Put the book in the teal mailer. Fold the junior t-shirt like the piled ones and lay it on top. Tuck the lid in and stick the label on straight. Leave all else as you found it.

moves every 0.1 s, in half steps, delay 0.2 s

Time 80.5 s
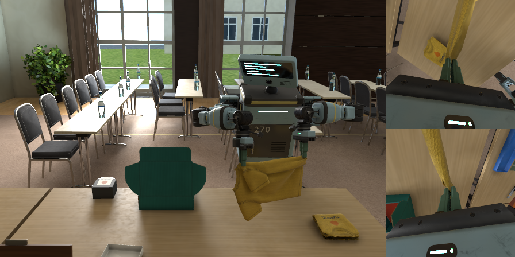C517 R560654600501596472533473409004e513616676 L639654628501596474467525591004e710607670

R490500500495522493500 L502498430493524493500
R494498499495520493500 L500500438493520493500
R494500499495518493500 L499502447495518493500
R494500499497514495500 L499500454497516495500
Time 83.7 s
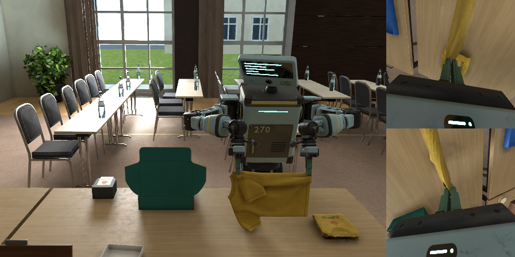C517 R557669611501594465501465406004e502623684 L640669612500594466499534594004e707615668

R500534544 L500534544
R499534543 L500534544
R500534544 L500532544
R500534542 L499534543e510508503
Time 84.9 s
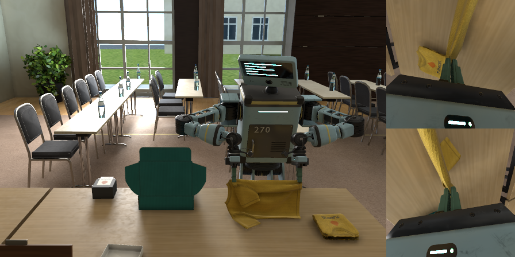C517 R556692638501594465501465406004e490633697 L640692640501594466499534594004e714625670

R501538539497500500500 L499538540497500500500
R501538539 L498536538
R498538538497500500500 L501540539497502500500e496520501
R500538537 L500538537
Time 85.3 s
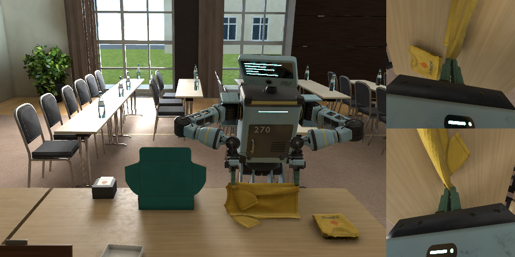C517 R556701647501593464501464407004e487636701 L640700649500593464498536593004e714631670

R500540537497500500500 L500538537497500500500
R500540537 L501540539497500500500
R500540537497500500500 L501540539497500500500
R500540537496500501500 L500538537496500501500
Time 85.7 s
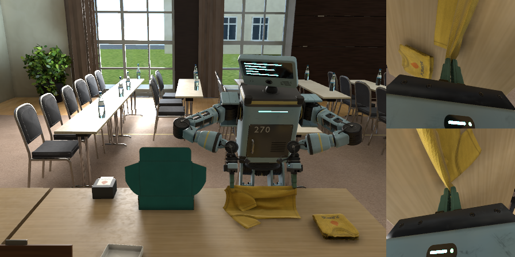C517 R556709655501592462501462408004e486640705 L640709657501593462499538593004e713636670

R500538537496500501500 L498538536
R500540537496500501500 L500540537497500500500
R501540536494500499500 L500538537496500501500
R500540537494500499500e501518512 L500540537494500499500
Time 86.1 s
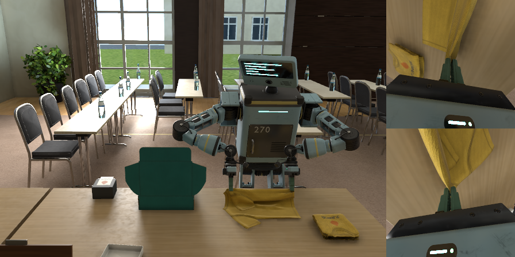C517 R556718663501591459501459409004e485645708 L639718665500592460499540592004e711644671

R498538536496500501500 L500540537494500499500
R498538536494500499500 L500538537493500500500e483534507
R500536537493500500500 L500534537493500500500e483532507
R500530534494500502500 L500528534496500501500e484530509
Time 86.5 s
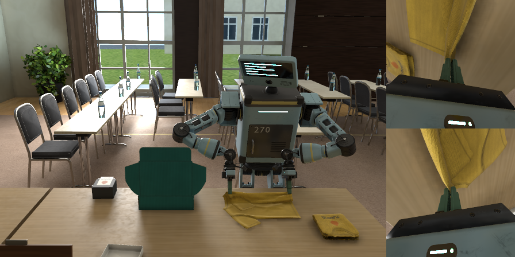C517 R556727672501590456501456410004e485649711 L639727673501590456499544590004e708653673

R501524532496500501500 L501524532496500501500
R500518527496500498500 L500518527
R499514523497500500500 L500514524497500500500
R500510520497500500500 L498510518497500500500
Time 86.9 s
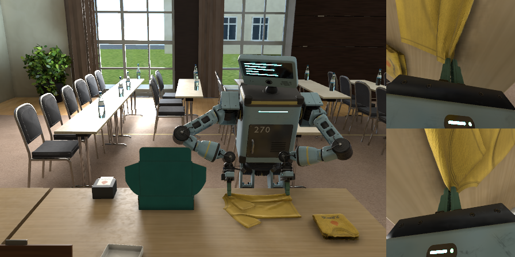C517 R556733679501588452501452412004e485654715 L639733680500588452499548588004e705659675

R499508516497500500500 L499508516497500500500
R499504508
R500502503
hold
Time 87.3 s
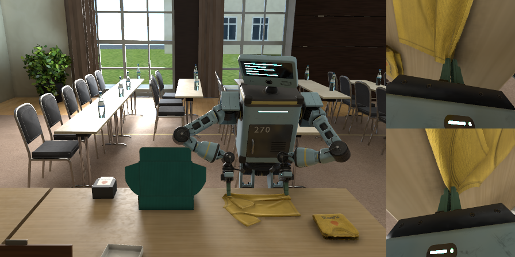C517 R556735683501587450501450413004e485655717 L639735684501587450499550587004e703664676

hold
R500498500500500500536 L500498500500500500536
R500494500 L500494500
R500492500 L500492500
R500490500 L500492500
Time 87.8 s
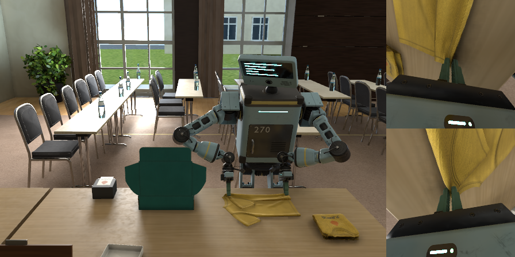C517 R556735683501587450501450413014e485656717 L639735684501587450499550587014e703664676

R501488502 L501490502
R501486502 L502486503
R501480502 L501480502
R500474497 L500474497
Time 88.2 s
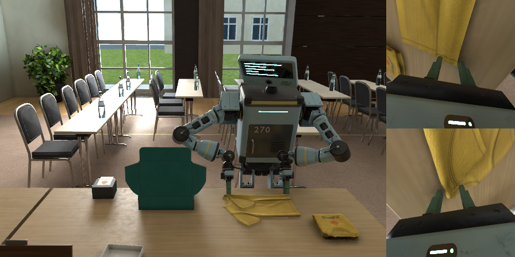C517 R556733683501587450501450413040e484655718 L639733685500587451499549587040e703663676

R502466486504502502500 L499468488504500499500
R506460474508500501500 L498464480507500500500e510462486
R507462465512500499500 L498464470510500500500
R507468458514500500500 L496466464514500500500
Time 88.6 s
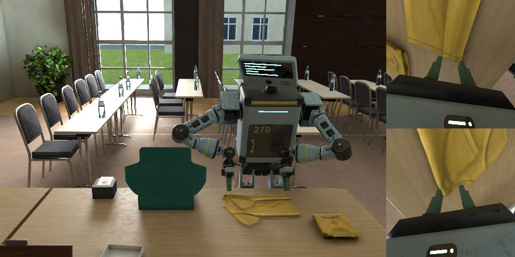C517 R556726681500588452501452412040e483652717 L639726683501588452499548588040e704660675

R509472454517500500500 L496472461516500498500
R509474451517500500500 L497476458517500500500
R508476453517500500500e515478460 L497478458517500500500
R509478454517500500500e517478458 L496478456517500500500
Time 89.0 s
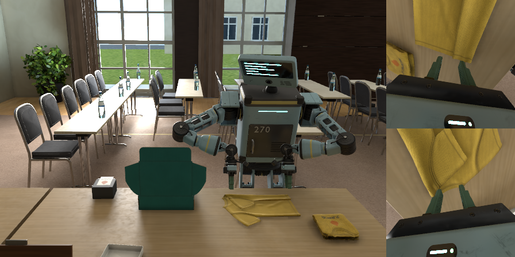C517 R558719672501593462501462407040e484648711 L638719675501592462499538592040e708651672

R511478453517500500500 L496478456517500500500
R511478453517500500500 L497476458516500501500
R508476453516500501500 L497476458516500501500
R508476453516500501500 L497478458517500500500
